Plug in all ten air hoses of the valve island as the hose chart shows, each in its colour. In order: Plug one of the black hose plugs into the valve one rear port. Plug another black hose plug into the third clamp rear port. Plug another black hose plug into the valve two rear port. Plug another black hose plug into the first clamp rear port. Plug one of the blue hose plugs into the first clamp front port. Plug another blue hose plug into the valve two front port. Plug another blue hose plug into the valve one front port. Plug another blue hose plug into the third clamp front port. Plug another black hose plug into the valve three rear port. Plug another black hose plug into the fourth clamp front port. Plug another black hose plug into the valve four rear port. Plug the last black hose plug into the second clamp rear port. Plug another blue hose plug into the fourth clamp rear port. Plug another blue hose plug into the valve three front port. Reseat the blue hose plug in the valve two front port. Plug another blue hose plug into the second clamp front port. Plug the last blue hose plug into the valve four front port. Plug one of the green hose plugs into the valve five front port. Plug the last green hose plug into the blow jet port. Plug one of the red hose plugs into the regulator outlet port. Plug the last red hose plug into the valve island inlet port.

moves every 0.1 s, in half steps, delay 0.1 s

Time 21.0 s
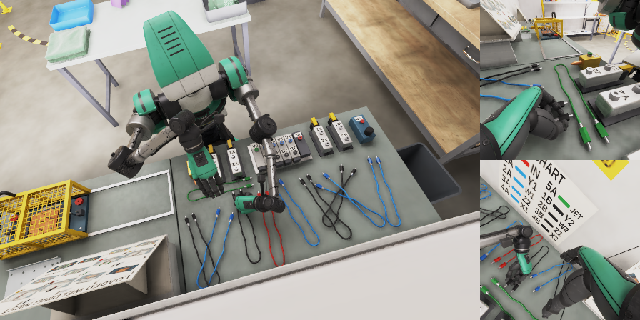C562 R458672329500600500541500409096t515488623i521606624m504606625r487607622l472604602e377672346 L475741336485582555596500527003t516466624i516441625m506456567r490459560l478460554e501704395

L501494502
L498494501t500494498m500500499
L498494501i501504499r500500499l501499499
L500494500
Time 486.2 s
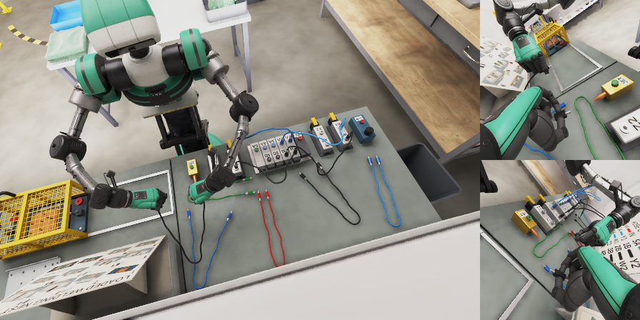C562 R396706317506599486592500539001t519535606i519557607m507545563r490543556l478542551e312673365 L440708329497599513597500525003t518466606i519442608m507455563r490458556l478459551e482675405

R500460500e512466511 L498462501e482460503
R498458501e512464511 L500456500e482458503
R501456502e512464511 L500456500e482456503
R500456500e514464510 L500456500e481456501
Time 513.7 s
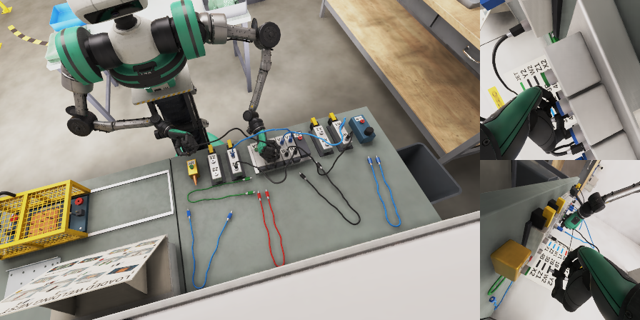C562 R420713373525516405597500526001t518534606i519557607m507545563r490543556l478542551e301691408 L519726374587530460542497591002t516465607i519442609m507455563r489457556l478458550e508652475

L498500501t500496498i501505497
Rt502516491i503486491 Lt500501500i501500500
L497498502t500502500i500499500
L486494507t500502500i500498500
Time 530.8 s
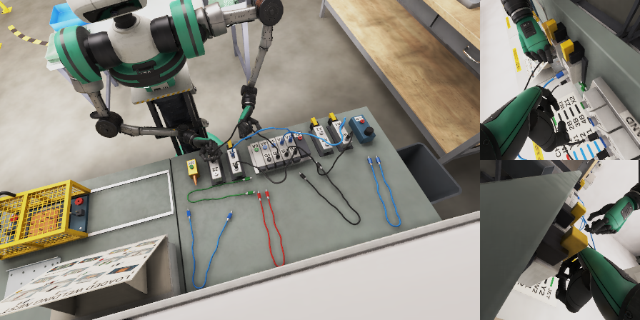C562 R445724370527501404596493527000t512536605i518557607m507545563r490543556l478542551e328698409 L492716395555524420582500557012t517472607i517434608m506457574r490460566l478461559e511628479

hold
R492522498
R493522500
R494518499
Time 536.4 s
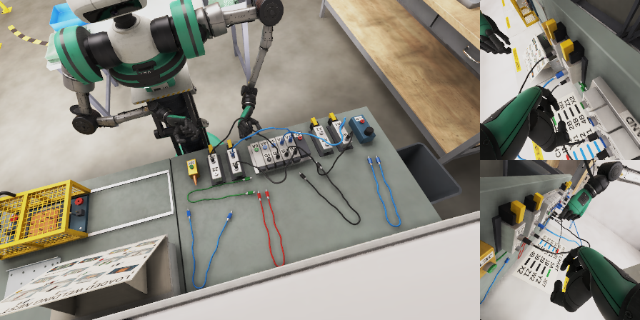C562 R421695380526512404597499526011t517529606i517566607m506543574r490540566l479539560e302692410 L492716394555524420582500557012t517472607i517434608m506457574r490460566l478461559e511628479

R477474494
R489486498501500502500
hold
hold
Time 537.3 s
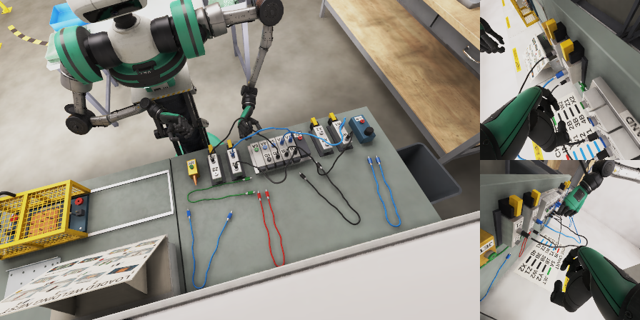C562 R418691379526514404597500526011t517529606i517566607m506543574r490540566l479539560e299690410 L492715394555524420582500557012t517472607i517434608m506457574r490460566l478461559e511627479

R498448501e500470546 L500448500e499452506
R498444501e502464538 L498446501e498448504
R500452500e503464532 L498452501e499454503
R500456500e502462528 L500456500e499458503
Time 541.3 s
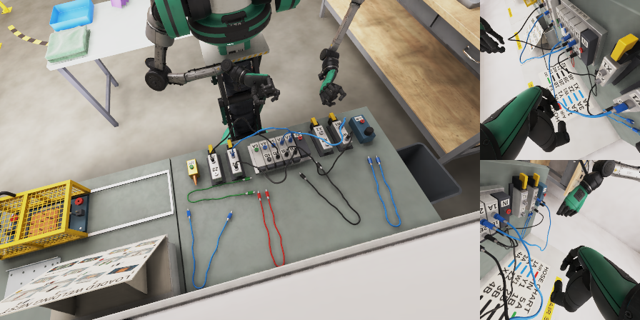C562 R509669402525514404597500526011t517529606i517566607m506543574r490540566l479539560e389673450 L583694418555524420582500557012t517472607i517434608m506457574r490460566l478461559e599606504

B500510500
B501506500
B504510500
B509521500
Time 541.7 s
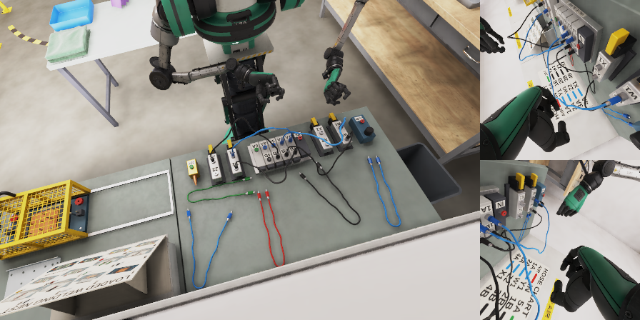C562 R512669403525514404597500526011t517529606i517566607m506543574r490540566l479539560e395673451 L587693418555524420582500557012t517472607i517434608m506457574r490460566l479461559e605606505

B515536500
B520547500
B523555501
B525559501
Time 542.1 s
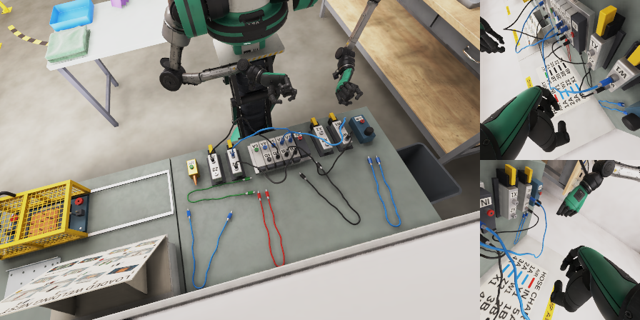C562 R531669400526514404597500526011t517529606i517566607m506543574r490540566l479539560e413672449 L606693416555524420582500557012t517472607i517434608m506457574r490460566l478461559e624606502

B525559500
B523554500
B519545500
B515534500
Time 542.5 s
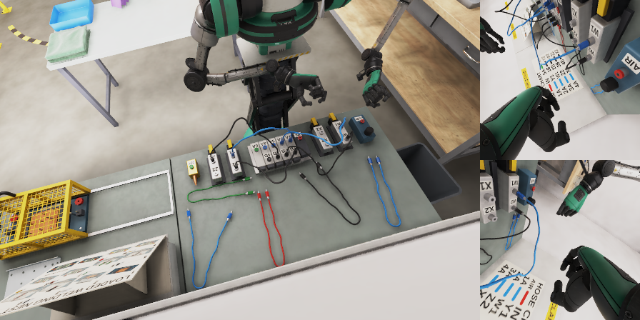C562 R556669396525514404597501526011t517529606i517566607m506543574r490540566l479539560e437673445 L630694412555524420582500557012t517472607i517434608m506457574r490460566l478461559e647606499

B509521500
hold
hold
hold
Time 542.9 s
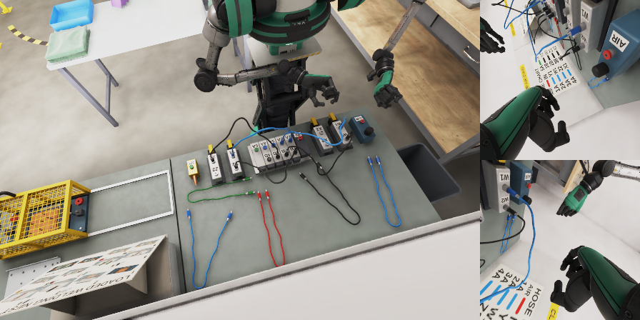C562 R561669396525514404597501526011t517529606i517566607m506543574r490540566l479539560e442673444 L636694411555524420582500557012t517472607i517434608m506457574r490460566l479461559e653606498

hold
hold
hold
hold
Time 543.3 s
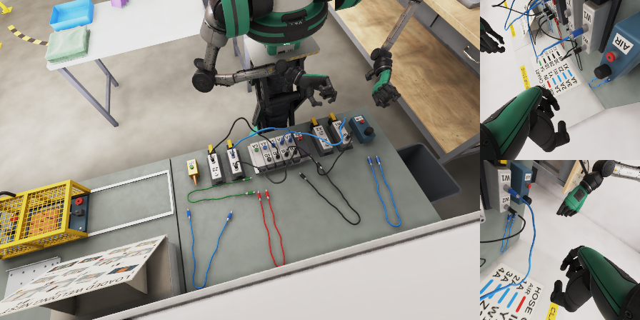C562 R561669396526514404597500526011t517529606i517566607m506543574r490540566l479539560e442672444 L635694411555524420582500557012t517472607i517434608m506457574r490460566l478461559e653606498

B502500500
B505500500
B508499501
B509499501
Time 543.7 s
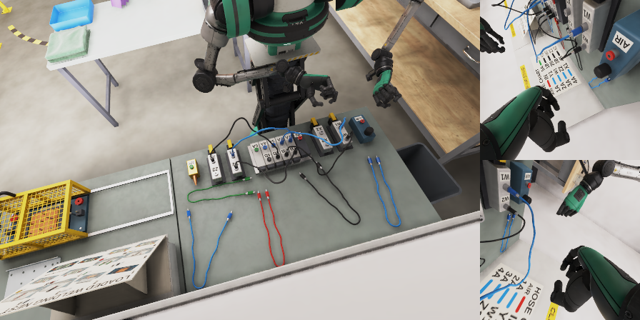C562 R561669395526513404597500526011t517529606i517566607m506543574r490540566l479539560e443673443 L635693410555524420582500557012t517472607i517434608m506457574r490460566l478461559e653606497

B509500501
B508501500
B506500500
hold
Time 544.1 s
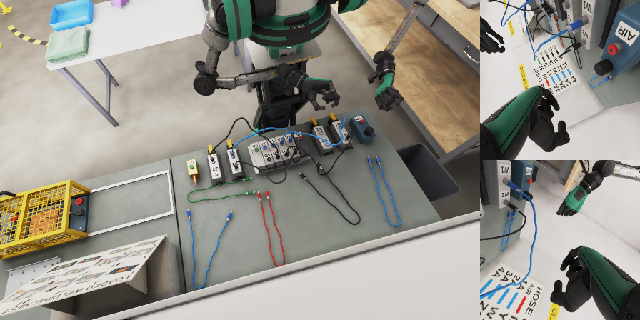C562 R562669391526514404597500526011t517529606i517566607m506543574r490540566l479539560e444672439 L637694406555524420582500557012t517472607i517434608m506457574r490460566l479461559e654606494

hold
hold
hold
hold
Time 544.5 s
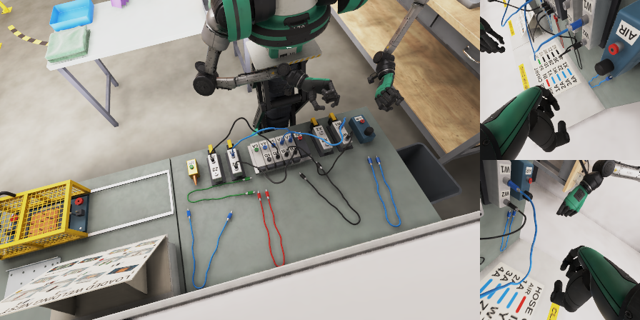C562 R562669391526514404597500526011t517529606i517566607m506543574r490540566l479539560e444672439 L636693407555524420582500557012t517472607i517434608m506457574r490460566l478461559e654606493

hold
hold
hold
hold
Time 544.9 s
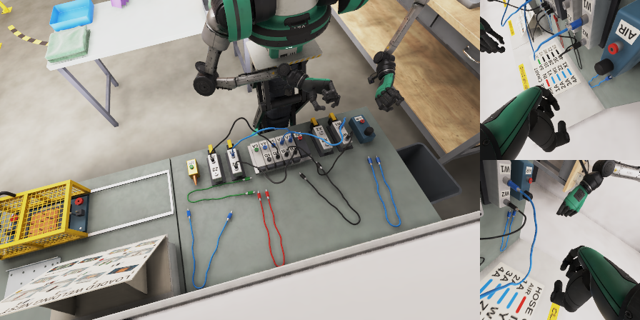C562 R562669391526514404597500526011t517529606i517566607m506543574r490540566l479539560e444672439 L636694407555524420582500557012t517472607i517434608m506457574r490460566l478461559e654606493

hold
hold
hold
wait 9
R501498494502500503500 L500498493504494499500
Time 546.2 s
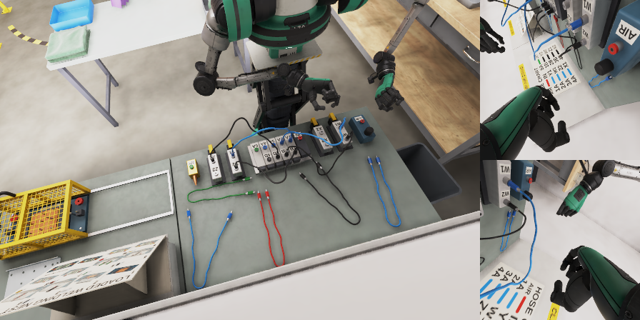C562 R562669391526514404597500526011t517529606i517566607m506543574r490540566l479539560e444672439 L636693407555524420582500557012t517472607i517434608m506457574r490460566l479461559e654606493

R500496490507500507500 L500496486509486499500
R501494484512500511500 L498494477513478498500
R502494482515500514500 L498492472517472496500
R502494479516498516500 L496492469519468496500
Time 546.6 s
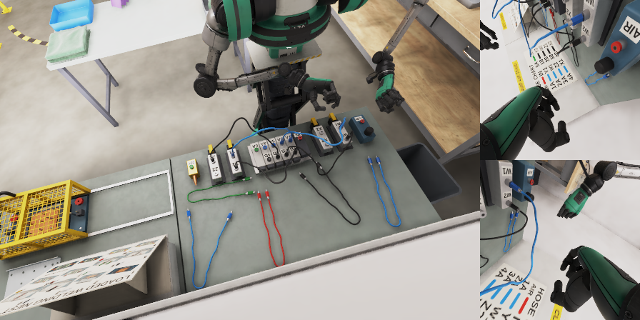C562 R562669389525520405596504526011t517529606i517566607m506543574r490540566l479539560e446672433 L637693404564528429575495566012t517472607i517434608m506457574r490460566l479461559e654608493

R502494479516498516500 L496494469522468497500
R502494479516500516500 L496496469522470497500
R502494482516500516500 L497494471519470496500
R501494480517500515500 L497496471519468496500
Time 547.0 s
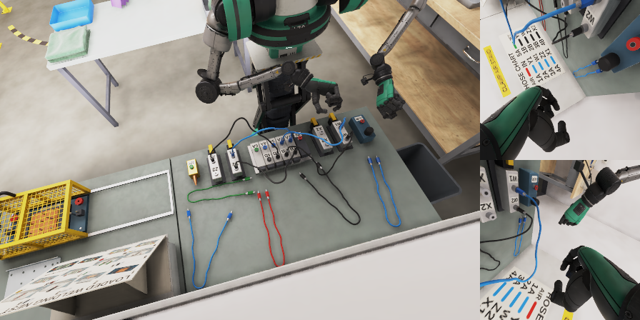C562 R562668385523531408596511527011t517529606i517566607m506543574r490540566l479539560e449671426 L637692399577535446561484577012t517472607i517434608m506457574r490460566l478461559e654613493

R501494480517500515500 L497496471520468498500
R501496480516500516500 L496498469522470497500
R500496478516498516500 L496496469522470497500
R500496478517498517500 L495498472519470496500
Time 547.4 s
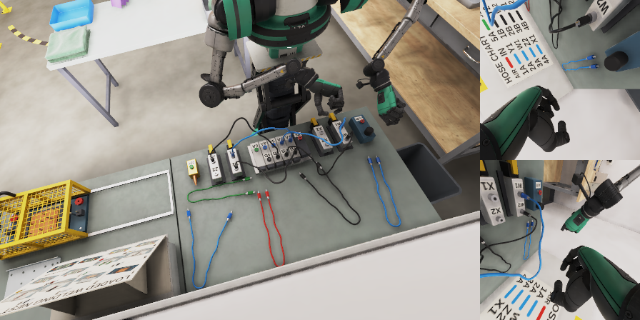C562 R562668381518545413594519529011t517529606i517566607m506543574r490540566l479539560e455669416 L636692393588539472541470586012t517472607i517434608m506457574r490460566l478461559e650632487

R500496478517500517500 L495498472519468496500
R499496481517500515500 L495500472519468496500
R499496481517500515500 L494498470520470498500
R499494481516500516500 L495498472519470496500
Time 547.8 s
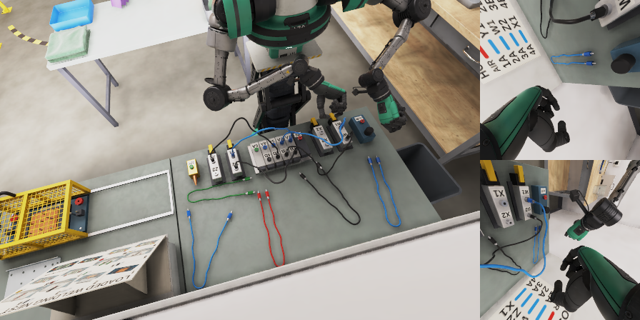C562 R562668377513556419591526533011t517529606i517566607m506543574r490540566l479539560e460667410 L636692388592539497521457588012t517472607i517434608m506457574r490460566l478461559e643648476

R498496480516500516500 L495498472521470495500
R498496480516498516500 L495500472521470495500
R498498480516498516500 L495500472519470496500
R498496480516500516500 L493500473518470497500
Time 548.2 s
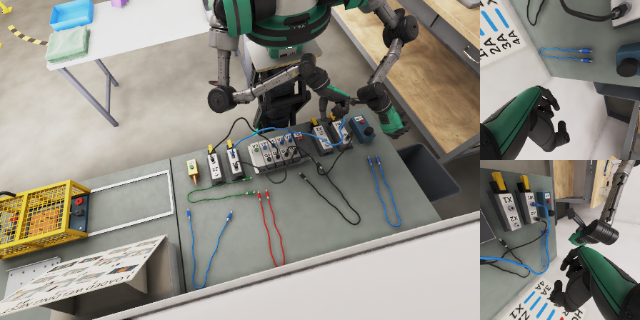C562 R562667373507566425587532537011t517529606i517566607m506543574r490540566l479539560e466664404 L635691384591535522502444583012t517472607i517434608m506457574r490460566l479461559e634656461

R498498480516500516500 L495500475517474500500
R498496480516500516500 L494496477514488513500
R497498482517500515500 L495496482507504524500
R497496482518500512500 L496494483503512532500
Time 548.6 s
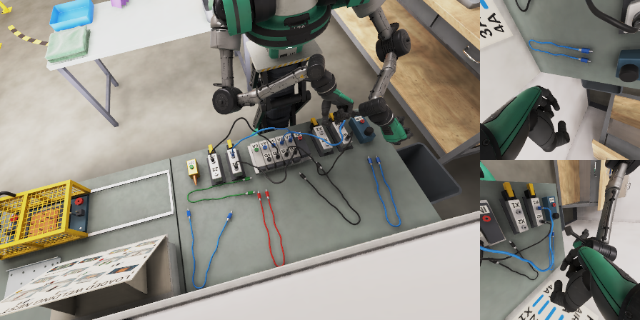C562 R561667369499574433583537541011t517529606i517566607m506543574r490540566l479539560e472660400 L634691379585536538493435576012t517472607i517434608m506457574r490460566l478461559e629658453

R497496482518500509500 L496494483502514535500
R496498481521500505500 L494494485501514536500
R494502480521502502500 L493496483501514536500
R492502479522502500500 L495496482502514535500
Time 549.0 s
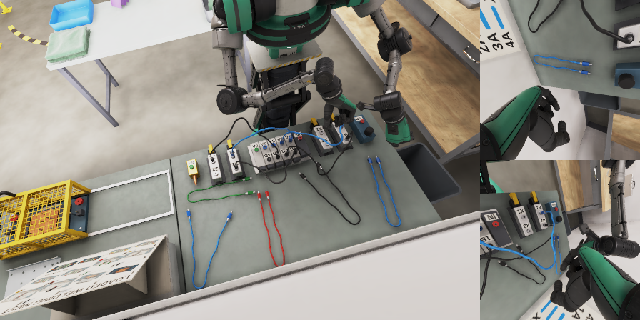C562 R560667366495583444581536546011t517529606i517566607m506543574r490540566l479539560e475658397 L632691376578555531517435575012t517472607i517434608m506457574r490460566l478461559e631657454

R492502479522502500500 L495496482502514535500
R491504480523500501500 L496496483501514533500
R492506481523500501500 L496498483501514533500
R491506480523500501500e504486488 L496498483502514535500
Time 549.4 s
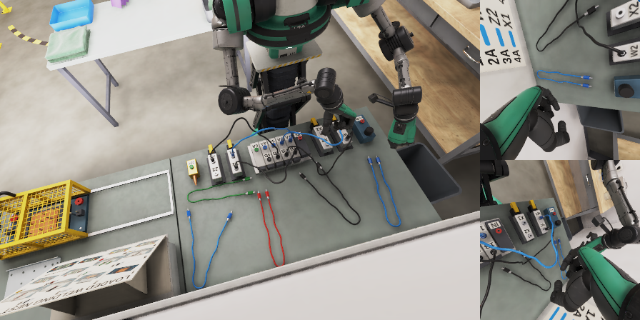C562 R558668362494590457581529550011t517529606i517566607m506543574r490540566l479539560e477657396 L631691372565572524538441571012t517472607i517434608m506457574r490460566l478461559e631656454

R491506480521502502500e496478481 L493498483502514535500
R488508476521502502500 L493498483502514535500
R490510478522502500500 L493500483502514535500
R488510479522502500500 L494498485502514535500
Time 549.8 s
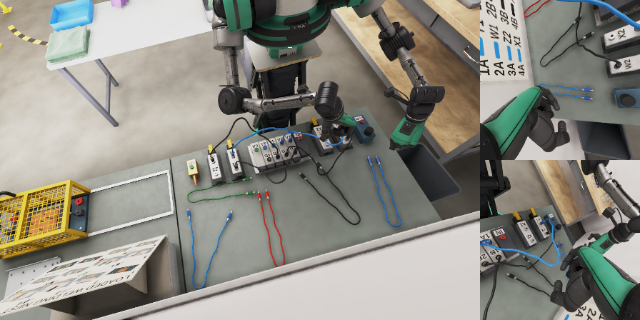C562 R557670359493596472582522553011t517529606i517566607m506543574r490540566l479539560e477653393 L629691368548585520558451565012t517472607i517434608m506457574r490460566l478461559e631655452

R488510479523500501500 L494500485502514535500
R488510479523500501500e503480486 L494500485501514533500
R488512479523500501500e497476482 L493502483501514533500
R488514479521502502500 L493500483502514535500
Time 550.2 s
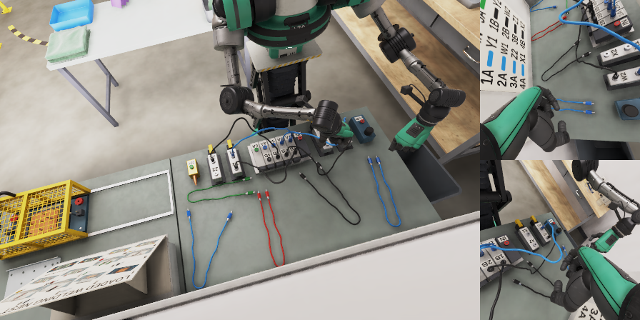C562 R554673355492599487582514556011t517529606i517566607m506543574r490540566l479539560e478650391 L627692365529594517574466558012t517472607i517434608m506457574r490460566l479461559e629654448

R488516479521502502500 L491504484504514534500
R486514480522502500500e505478487 L493502483504514534500
R486512480522500500500e500472483 L491502484503514532500
R486512480518500502500 L491502487502512530500
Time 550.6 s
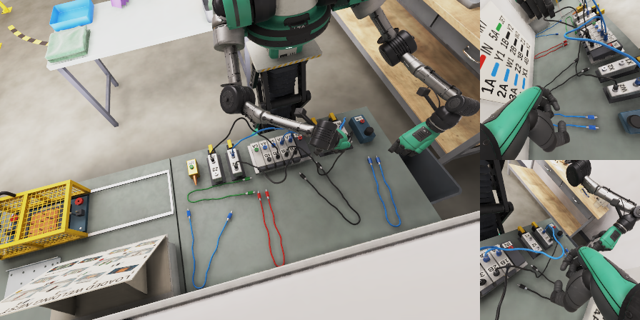C562 R552676351491600503582506557011t517529606i517566607m506543574r490540566l479539560e480645388 L624693361507598518586485549012t517472607i517434608m506457574r490460566l479461559e627652441

R490512485516502501500e508478487 L493504490501510526500
R493508490513502501500 L494502492501506519500
R494504492 L497498495501504512500
R498504497503500501500e501492494
